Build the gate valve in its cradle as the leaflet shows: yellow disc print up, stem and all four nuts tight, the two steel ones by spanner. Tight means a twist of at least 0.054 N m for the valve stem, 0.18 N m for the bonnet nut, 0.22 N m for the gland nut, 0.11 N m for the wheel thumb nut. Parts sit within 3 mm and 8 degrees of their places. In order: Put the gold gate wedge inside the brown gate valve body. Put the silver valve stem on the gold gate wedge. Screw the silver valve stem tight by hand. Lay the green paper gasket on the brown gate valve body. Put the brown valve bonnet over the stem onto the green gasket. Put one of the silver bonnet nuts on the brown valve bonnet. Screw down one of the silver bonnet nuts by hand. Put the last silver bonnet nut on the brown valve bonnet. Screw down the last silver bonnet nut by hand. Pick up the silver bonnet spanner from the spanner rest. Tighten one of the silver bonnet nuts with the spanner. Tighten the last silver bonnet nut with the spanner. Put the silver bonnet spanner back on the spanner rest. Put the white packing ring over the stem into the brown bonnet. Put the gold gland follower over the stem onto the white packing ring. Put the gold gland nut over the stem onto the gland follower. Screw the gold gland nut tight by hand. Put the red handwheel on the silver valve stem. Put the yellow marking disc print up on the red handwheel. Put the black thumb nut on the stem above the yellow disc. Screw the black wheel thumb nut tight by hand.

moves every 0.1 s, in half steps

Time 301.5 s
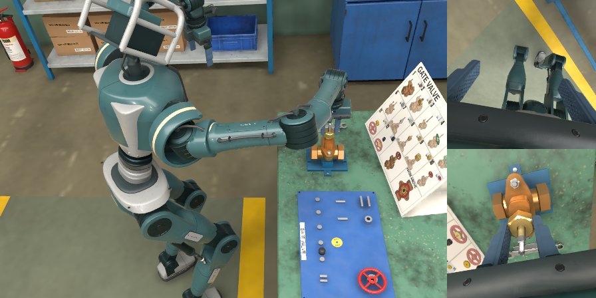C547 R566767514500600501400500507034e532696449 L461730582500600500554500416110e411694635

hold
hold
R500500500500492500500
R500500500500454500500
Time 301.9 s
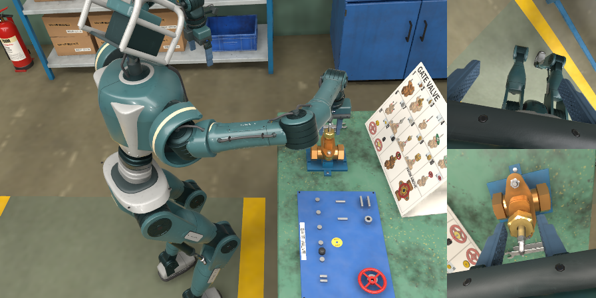C547 R566767514500600501400500505043e532696449 L461730582500600500554500416110e411694635

R500500498500414500500
R500500498498396500500
R500500500498394500500
R500500502500392500500e500504498
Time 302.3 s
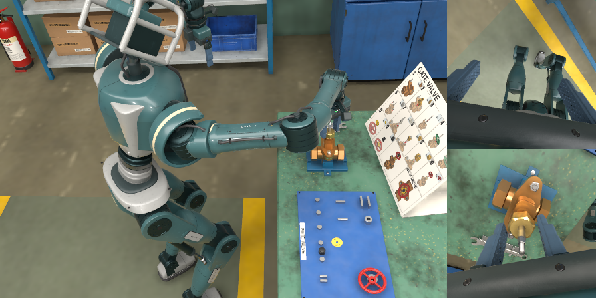C547 R566767514500600500421500439043e532698448 L461730582500600500554500416110e411694635

R500502500500392500500
R500500500500392500500
R500500500500394500500
R500500500500394500500
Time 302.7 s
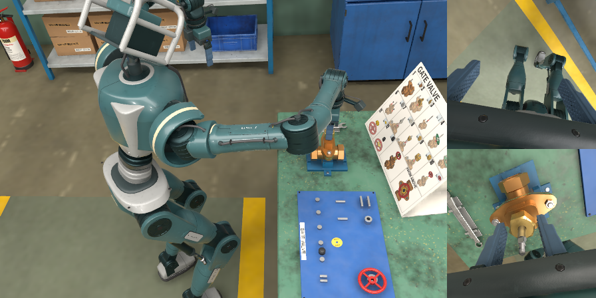C547 R566767514500600500489500401043e532700448 L461730582500600500554500416110e411694635

R500500500500392500500e500502498
R500500500500392500500
R500500500500392500500
R500500500500392500500
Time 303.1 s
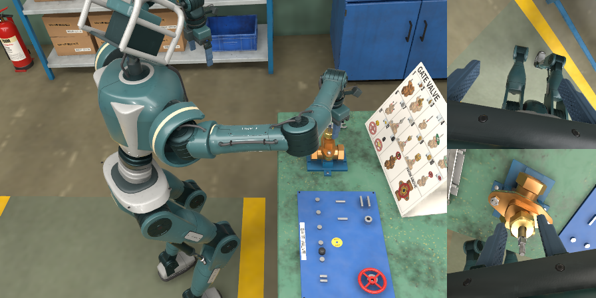C547 R565767515500600500564500423043e533701448 L461730582500600500554500416110e411694635

R500500500500392500500
R500502500500392500500e500500500
R500502500500392500500
R500498500500394500500
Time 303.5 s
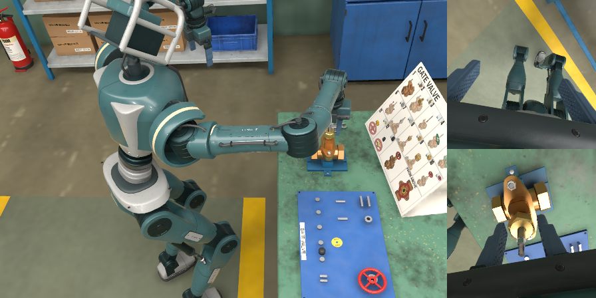C547 R565767515500600500600500493043e533702447 L461730582500600500554500416110e411693635

R500500500500394500500
R500498500500392500500
R500500500500392500500
R500500500500392500500e500500500
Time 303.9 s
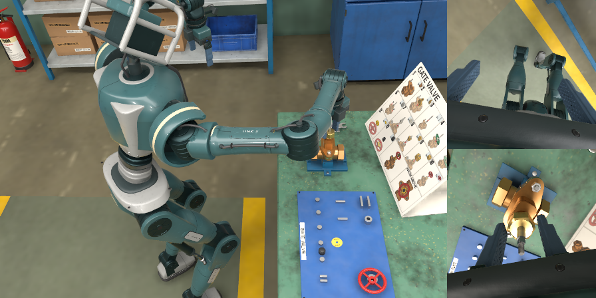C547 R565767514500600500574500567043e533704447 L461730582500600500554500416110e411694635

R500500500500392500500
R500498500500392500500
R500500500498392500500
R502500500498392500500
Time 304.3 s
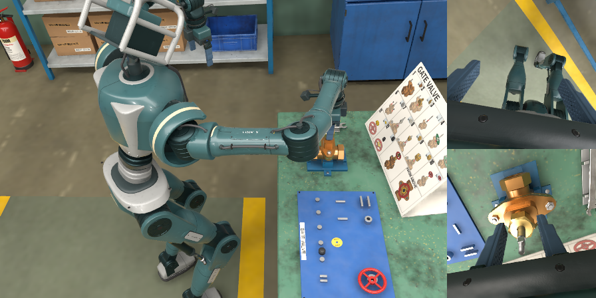C547 R565767514501600500503500600043e533705447 L461730582500600500554500416110e411694635

R500500502500400500500e500502500
R500502500500438500500
R500500500500478500500
hold
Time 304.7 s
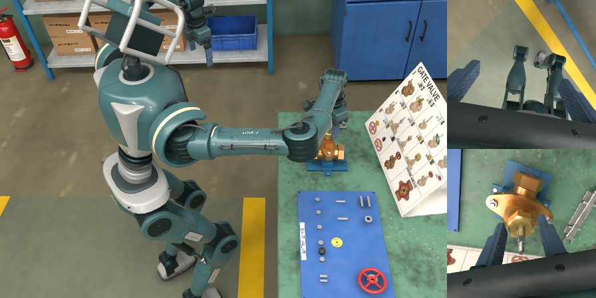C547 R565767514501600500456500590043e533705447 L461730582500600500554500416110e411694635

R500500500500500500460
R500500500500500500460
R500500500500500500463
hold
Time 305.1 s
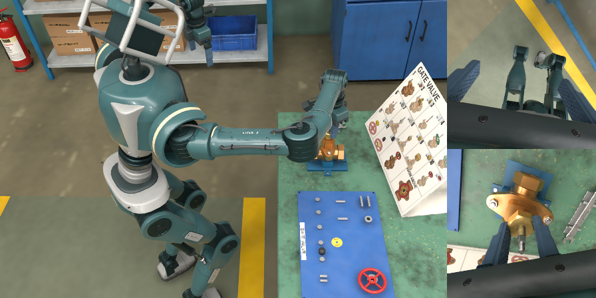C547 R565767514501600500456500590032e533705447 L461730582500600500554500416110e411694635

R498500500500508500500
R498500500500546500500
R498500502500586500500
R498500502500606500500e500492504
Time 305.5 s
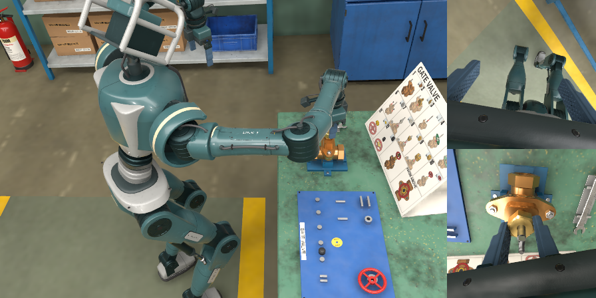C547 R565767514501600500487500599031e533705447 L461730582500600500554500416110e411694635

R498500502500610500500
R498500502500610500500
R498500502502610500500
R498500504502610500500e500492504
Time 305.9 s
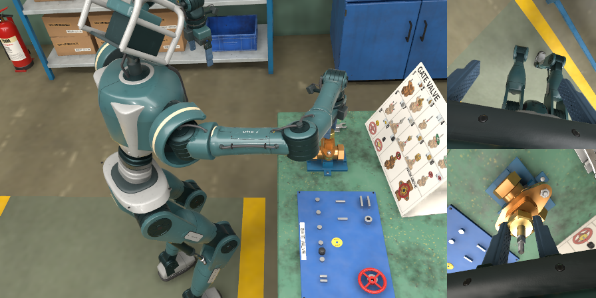C547 R565767514500600499564500577031e533704447 L461730582500600500554500416110e411694635

R498500504502610500500
R498500504502610500500
R500500504502610500500
R500500504502610500500e500494502
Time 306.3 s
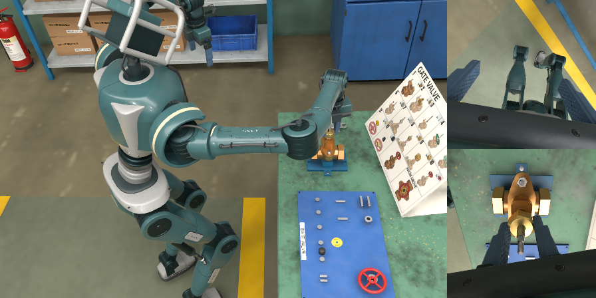C547 R565767514500600499600500507031e533703447 L461730582500600500554500416110e411694635

R500500504500610500500
R500500504500610498500
R500500504500612498500e498488502
R500500504500612498500
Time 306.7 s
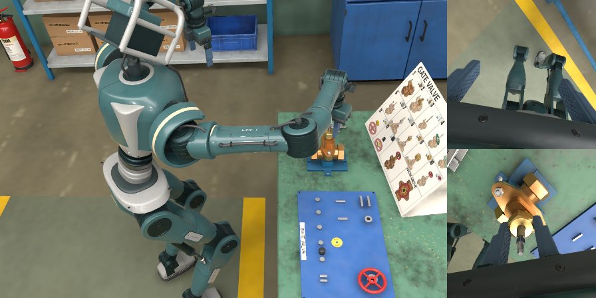C547 R565767514499600500573500431031e533701447 L461730582500600500554500416110e411694635

R502500504500610498500
R502500504500610498500
R502500504500610498500
R502500504500610498500e498488504
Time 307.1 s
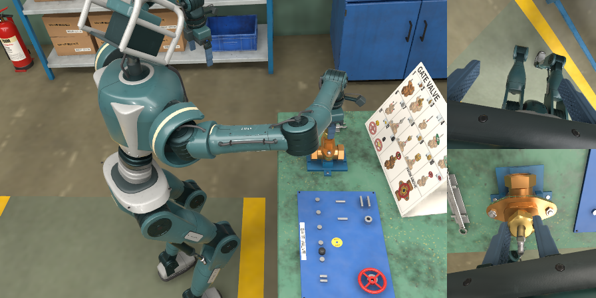C547 R565767514499600500500500400031e532700448 L461730582500600500554500416110e411694635

R502500502500610498500
R502500502500610500500
R502500502500610500500
R502502502500610500500
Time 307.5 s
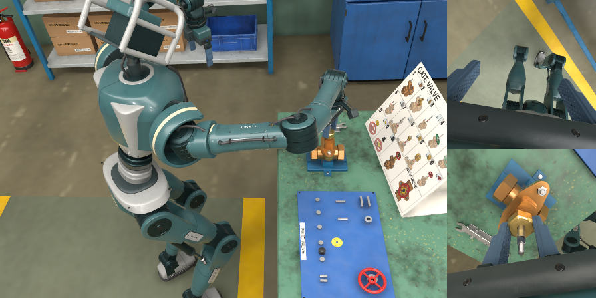C547 R565767514500600501427500432031e532699448 L461730582500600500554500416110e411694635

R500502500500604500500e500490506
R500502500500566500500
hold
hold
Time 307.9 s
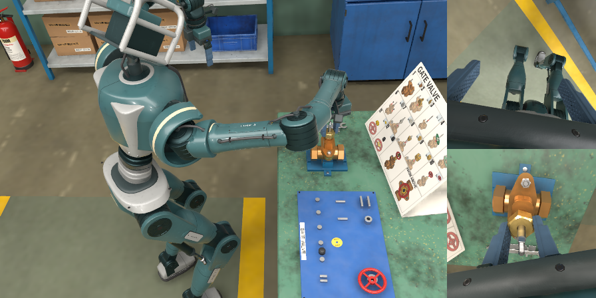C547 R566768514500600501403500474031e532697448 L461730582500600500554500416110e411694635

hold
R500502500500522500500
R500502500500538500500
R500502500500528500500
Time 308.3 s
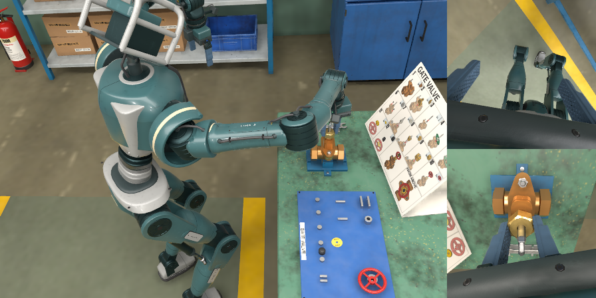C547 R566768514500600501401500483031e532697449 L461730582500600500554500416110e411694635

hold
hold
R500502500500504500515
hold
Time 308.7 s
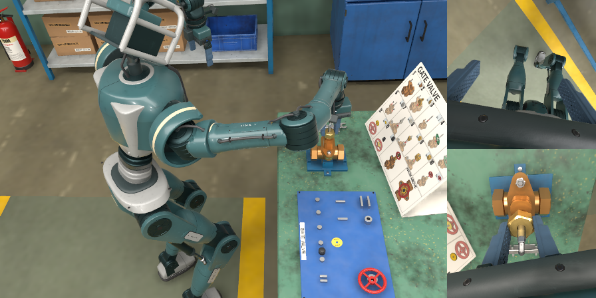C547 R565768514500600501400500490036e532697449 L461730582500600500554500416110e411694635

hold
hold
hold
hold
R502486492500496500500
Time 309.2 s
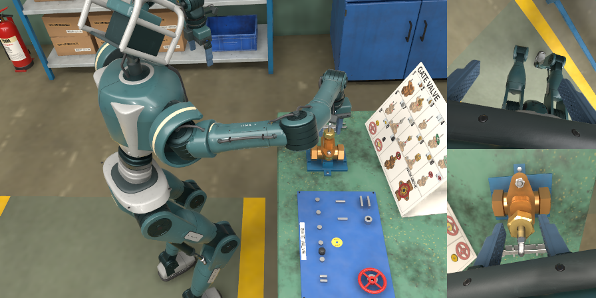C547 R565768514500600501400500492047e532697449 L461730582500600500554500416110e411694635

R503476478500490500540
R506488446500478500540
R511510414500470500540
R514520395500466500536
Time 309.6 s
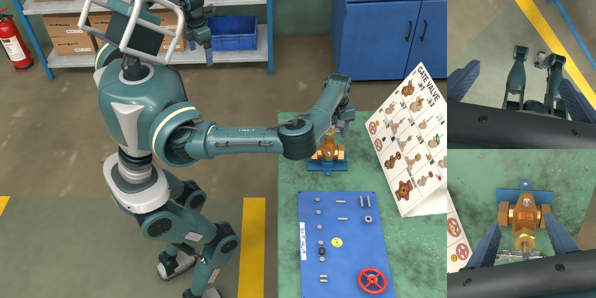C547 R567766503500600501403500477065e530698439 L461730582500600500554500416110e411694635

R512522391498464500500
R510520392498462500500
R510520392500464500500e461522429
R510520392500464500500e460520435
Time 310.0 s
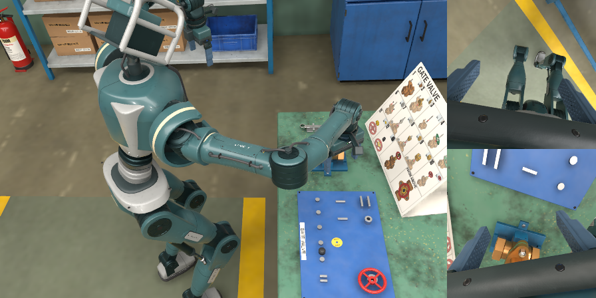C547 R570770480500600501413500452092e522703422 L461730582500600500554500416110e411694635

R510518394500464500500e460520443
R510516394498464500500
R510516394498462500500
R510518392500462500500
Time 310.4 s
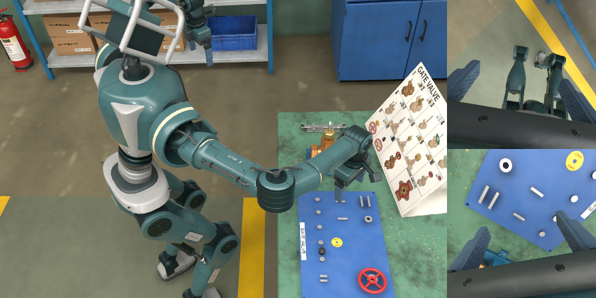C547 R573774456500600500429500429092e514708411 L461730582500600500554500416110e411694635

R510520392500464500500
R512522393498464500500
R512522395498464500500
R510520396500464500500
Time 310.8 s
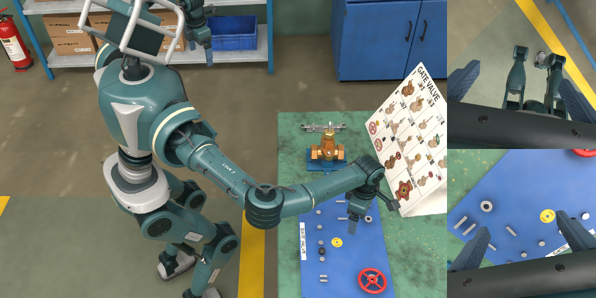C547 R575779433500600500451500413092e507713404 L461730582500600500554500416110e411694635

R508520394500462498500
R510520392500462498500
R510520394498464500500
R508524400498466500500
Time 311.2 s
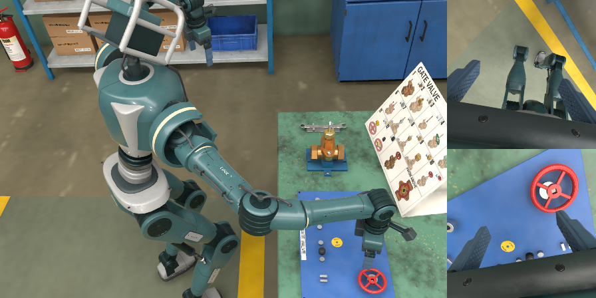C547 R578783410500600501476501403092e504715402 L461730582500600500554500416110e411694635

R507528412498468500500
R504534446500480500500
R503536480
R502524498
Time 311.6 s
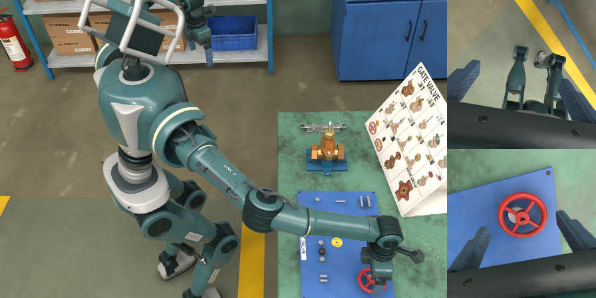C547 R579790398499600501491501400092e507715404 L461730582500600500554500416110e411694635

R502508500498500498500
hold
hold
R500510500
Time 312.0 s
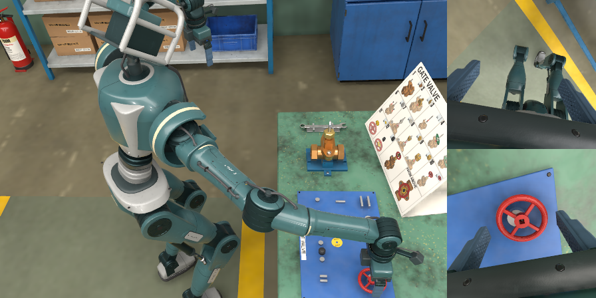C547 R579791397500600500491500400092e507715404 L461730582500600500554500416110e411694635

R500522498
R500526498
R500522500
R498512500
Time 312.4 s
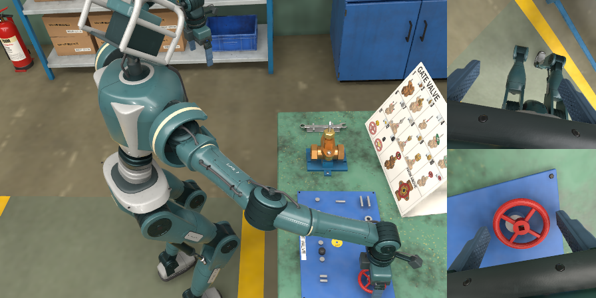C547 R579796397500600500491500400092e508715405 L461730582500600500554500416110e411694635

hold
R500500500
R502500500500500500476
hold
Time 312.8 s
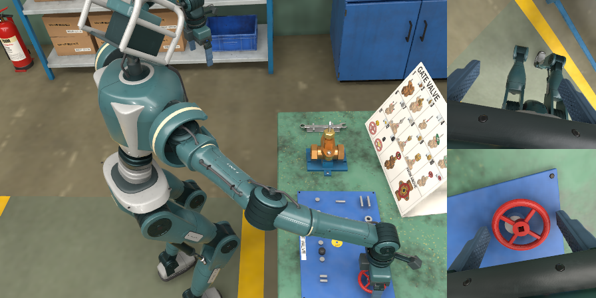C547 R579796397500600500491500400091e508715405 L461730582500600500554500416110e411694635

R500500500
hold
hold
hold
R500498500
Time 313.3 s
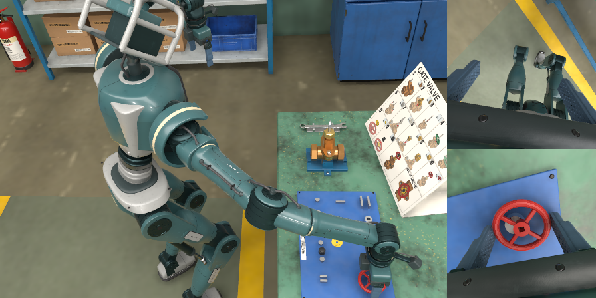C547 R579797397500600500491500400077e508715405 L461730582500600500554500416110e411694635

R500486502
R500474502
R500472500
R498476498
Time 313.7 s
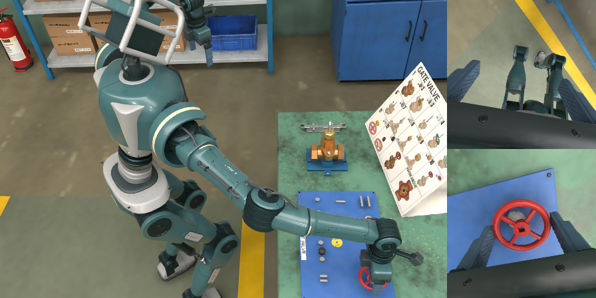C547 R579792397500600500491500400077e507715404 L461730582500600500554500416110e411694635

R500486500
hold
hold
hold
hold
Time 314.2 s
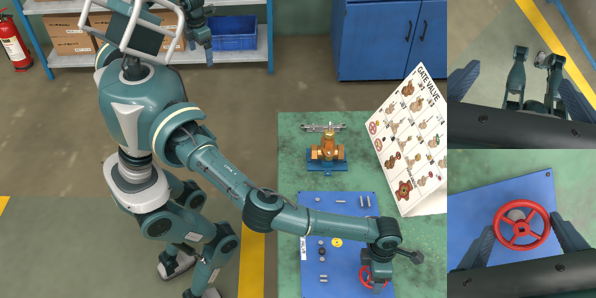C547 R579791397500600500491500400077e506715404 L461730582500600500554500416110e411694635

R498482506500496500500
R497468518500490500500
R494464546500480500500
R493468576500472500500
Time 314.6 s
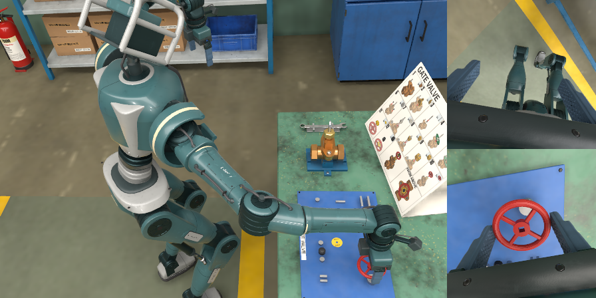C547 R578784404500600500502500400077e504715402 L461730582500600500554500416110e411694635

R491470590500466502500
R491470592502464502500
R491470594502464500500
R489470596500464500500
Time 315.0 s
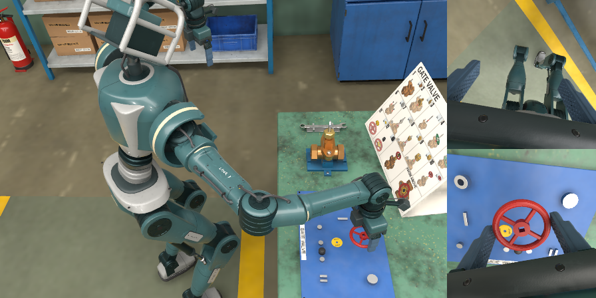C547 R576778425500600500528500404077e504715402 L461730582500600500554500416110e411694635

R489468596500464500500
R489466592500464502500
R491466590502464502500
R493466592502464500500
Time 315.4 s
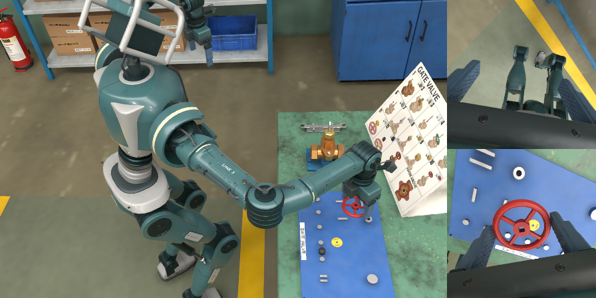C547 R573771445500600500553500415077e508713405 L461730582500600500554500416110e411694635

R491468594500464500500
R489468596500464500500e533474535
R489470594500464500500
R489466594500464500500
